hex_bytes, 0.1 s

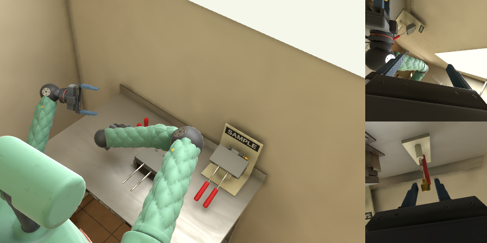R -140 1242 1105, 52 48 71, -81 0 59, 42. L -300 1028 1074, 99 0 -16, 7 -92 39, 110. Camera 1348, 7 72 69, 100 -10 0

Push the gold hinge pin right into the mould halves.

8007FF8007F88017F9FA6800800800800800800006
